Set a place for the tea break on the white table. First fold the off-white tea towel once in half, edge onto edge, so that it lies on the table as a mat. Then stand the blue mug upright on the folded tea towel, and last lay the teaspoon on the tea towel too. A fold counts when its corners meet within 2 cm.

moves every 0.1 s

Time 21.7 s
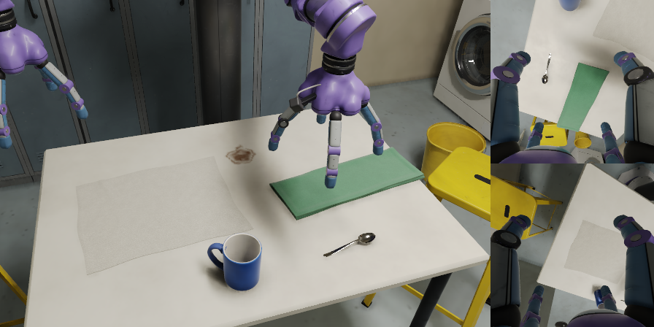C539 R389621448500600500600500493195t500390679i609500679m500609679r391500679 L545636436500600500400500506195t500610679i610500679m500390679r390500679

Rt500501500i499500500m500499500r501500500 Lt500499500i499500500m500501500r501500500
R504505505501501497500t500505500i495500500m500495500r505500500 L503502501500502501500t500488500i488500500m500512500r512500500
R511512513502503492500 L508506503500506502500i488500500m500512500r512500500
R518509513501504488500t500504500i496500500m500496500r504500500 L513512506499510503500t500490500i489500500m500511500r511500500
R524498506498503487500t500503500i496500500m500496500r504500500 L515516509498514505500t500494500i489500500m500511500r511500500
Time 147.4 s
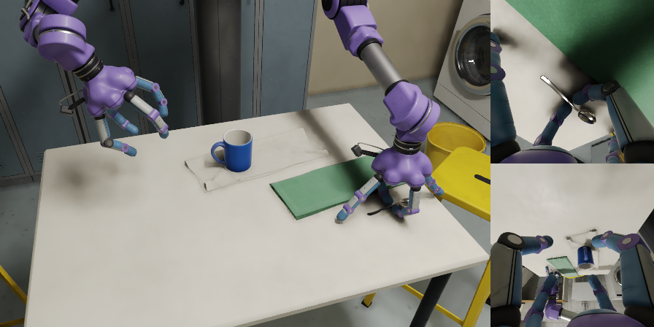C539 R444645465549587507550465579104t500438678i562500679m500562679r438500679 L595692446502600493468507594009t500514663i646500657m500486663r359500662

Lt500495500m500505500
Lt500495500m500505500
Lt500500499i499500501m500502498r496500496
Lt500498497i495500504m500505495r499500499
Li492500506m500506494r503500502
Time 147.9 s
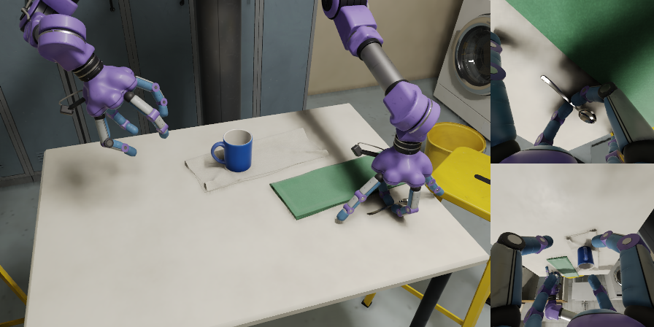C539 R444645465549587507550465579104t500438678i562500679m500562679r438500679 L595692446502600493468507594002t500511663i645500658m500489663r359500662

Lt500496498i492500506m500506496r505500504
Li492500506m500505497r504500503
Li493500505r503500502
Li493500505r503500502
Li493500505
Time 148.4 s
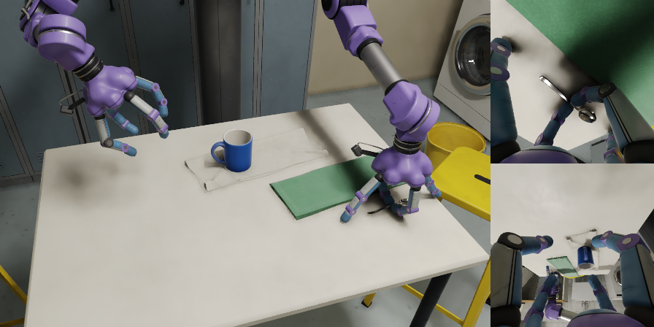C539 R444645465549587507550465579104t500438678i562500679m500562679r438500679 L596692446503600493468507594001t500510663i635500666m500489663r367500668

hold
L499499500i492500505
L500496500
L500493501i492500505
L500492501i493500504r498500499
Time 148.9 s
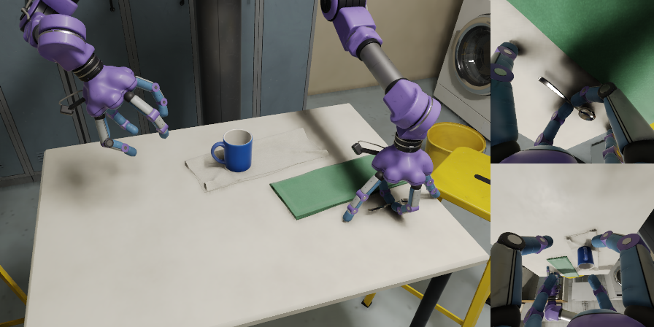C539 R444645465549587507550465579104t500438678i562500679m500562679r438500679 L595690446502600493468507594001t500510663i627500671m500489663r371500671

L500490500
L500488499
L500485499
L500484500
L500489500
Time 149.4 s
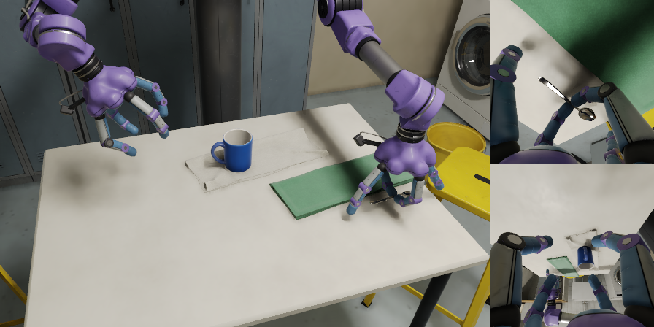C539 R444645465549587508550465579104t500438678i562500679m500562679r438500679 L595683446502600493468507594001t500510663i622500674m500489663r368500669

hold
hold
hold
L494497511501494502500
L487495522503488504500
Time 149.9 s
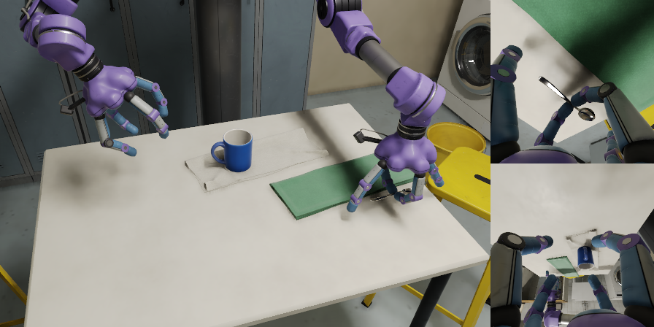C539 R444645465549587507550465579104t500438678i562500679m500562679r438500679 L595682447502600493467507594001t500510663i622500674m500489663r368500669

L482496529503484506500
L481495529504483506500
L481496531504482507500
L480495531504482507500
L480496531505482507500
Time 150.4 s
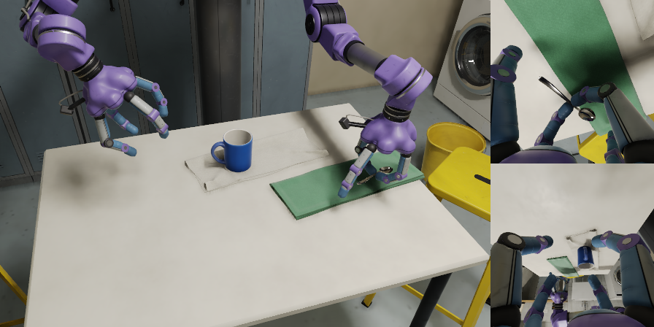C539 R444645465549587508550465579104t500438678i562500679m500562679r438500679 L586679462493600497440498580001t500510663i622500674m500489663r368500669

L479496530505482507500
L478497530505482508500
L477498531504483508500
L477499531504483508500
L476499531505482507500
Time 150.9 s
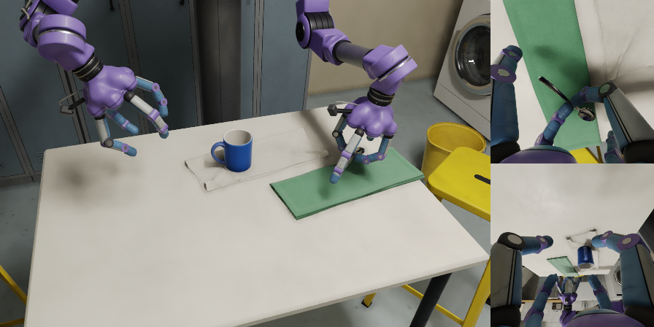C539 R444645465549587508550465579104t500438678i562500679m500562679r438500679 L573677480481598499418484554001t500510663i622500674m500489663r368500669

L475500530505482507500
L474501529505482508500
L473502530505482508500
L473502530504483507500
L472503529504483507500
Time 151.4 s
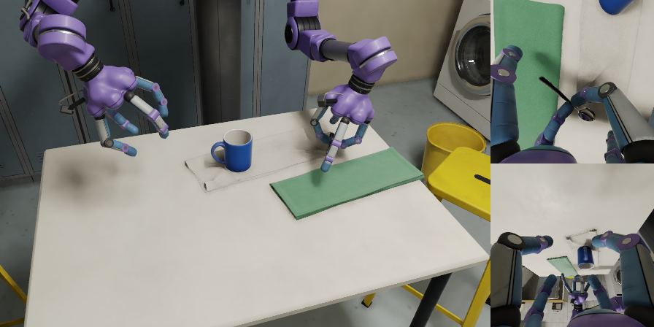C539 R444645465549587508550465579104t500438678i562500679m500562679r438500679 L560677495470595498407471524001t500510663i622500674m500489663r368500669

L471503529504482508500
L470504529504482508500
L472505529504483507500
L478510523504487506500
L484516516503491505500
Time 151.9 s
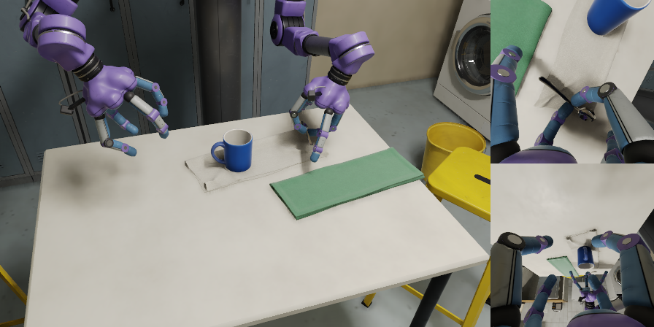C539 R444645465549587508550465579104t500438678i562500679m500562679r438500679 L547679509461592493408461495001t500510663i622500674m500489663r368500669

L492520508
L497521503
L500517500500500500500
L500512500
L500505500
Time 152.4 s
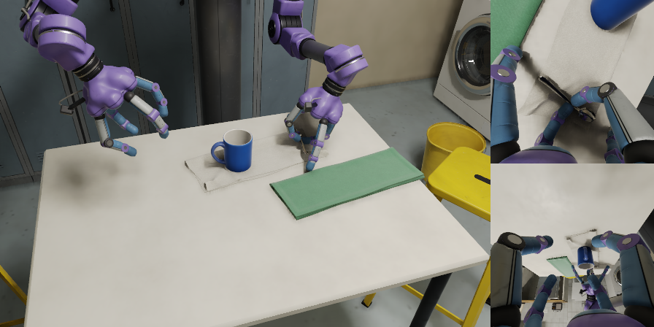C539 R444645465549587507550465579104t500438678i562500679m500562679r438500679 L543688512458591492410458489001t500510663i622500674m500489663r368500669

hold
hold
L500500500i499500501
Lt500500498i505500497m500502497r496500497
Lt500505499i516500490m500496499r493500494
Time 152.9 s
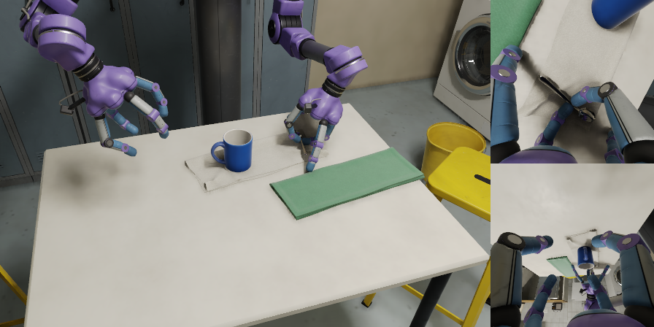C539 R444645465549587507550465579104t500438678i562500679m500562679r438500679 L543689512459591492410458489002t500510663i623500674m500489663r367500669

L500499500t500509500i520500487m500492500r489500491
Lt500509501i518500487m500491501
Lt500505501i511500492r492500493
hold
hold
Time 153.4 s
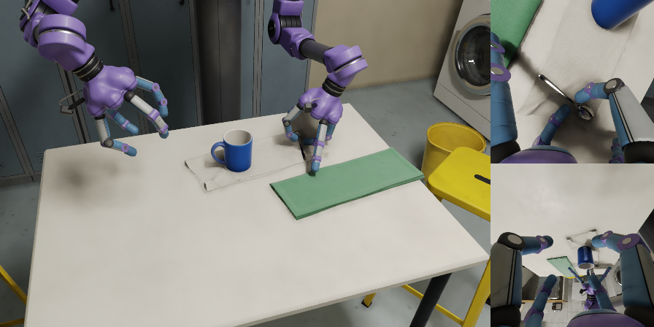C539 R444645465549587507550465579104t500438678i562500679m500562679r438500679 L543688512459591492410458489019t500520663i646500657m500481662r355500658

Lm500498501
L500500500
L500499500
hold
L500497500
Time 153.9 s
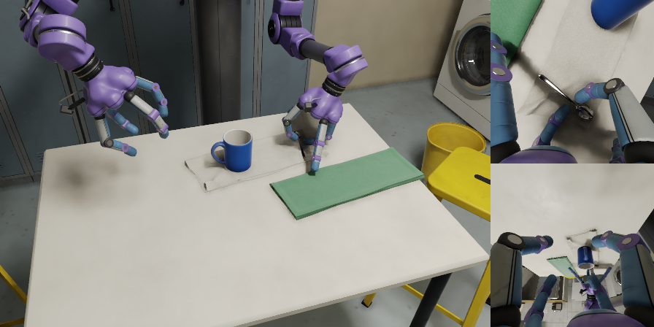C539 R444645465549587507550465579104t500438678i562500679m500562679r438500679 L543688512459591492410458489020t500520663i645500659m500480663r354500657

L500491500
L500484500m500501500
L501480500
L504479501t500506500m500494500
L511476503t500515502m500482506
